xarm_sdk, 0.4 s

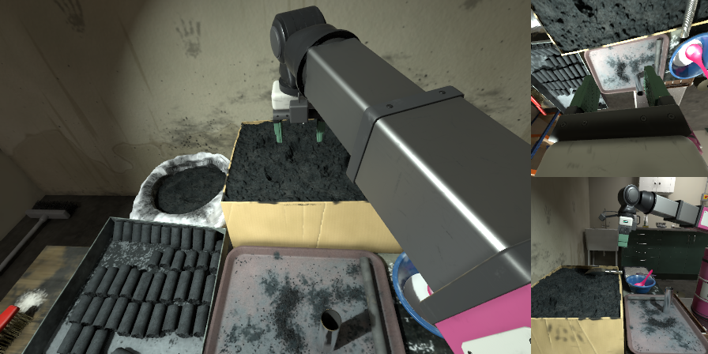R 652 303 400, 10 0 -100, 0 -100 0, 69. Camera 198 296 698, 72 14 -68, 10 -99 -10
arm.set_servo_cartesian([652.5, 302.7, 400.0, -179.9, -5.7, 0.0])
arm.set_gripper_position(627)

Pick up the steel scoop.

arm.set_servo_cartesian([659.3, 211.7, 352.1, -180.1, -12.6, 0.1])
arm.set_gripper_position(501)
